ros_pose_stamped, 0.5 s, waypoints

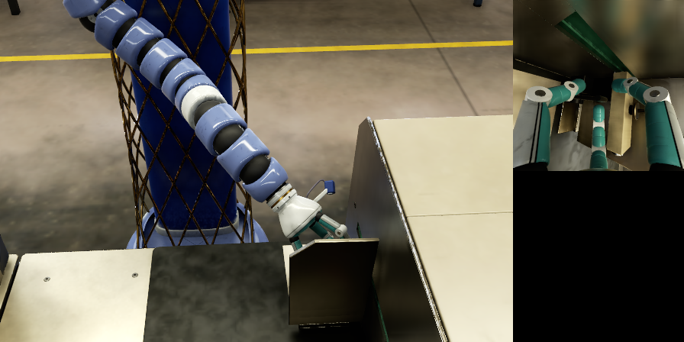R 767 352 998, 58 64 -50, 79 -27 55, 42, tips 0 -29 146, 25 15 146, -25 15 146. Camera 1493 157 1869, -75 4 -66, 5 100 -1
pose: {position: {x: 0.7667, y: 0.3525, z: 0.9975}, orientation: {x: -0.624, y: -0.602, z: -0.498, w: 0.036}}
gripper: {position: 0.0415}
thumb: {thumb_x: 0.0000, thumb_y: -0.0287, thumb_z: 0.1465}
index: {index_x: 0.0252, index_y: 0.0147, index_z: 0.1462}
middle: {middle_x: -0.0246, middle_y: 0.0145, middle_z: 0.1462}

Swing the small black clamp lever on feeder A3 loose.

pose: {position: {x: 0.7689, y: 0.3506, z: 0.9980}, orientation: {x: -0.617, y: -0.607, z: -0.500, w: 0.030}}
gripper: {position: 0.0270}
thumb: {thumb_x: 0.0000, thumb_y: -0.0189, thumb_z: 0.1465}
index: {index_x: 0.0194, index_y: 0.0115, index_z: 0.1462}
middle: {middle_x: -0.0198, middle_y: 0.0114, middle_z: 0.1462}
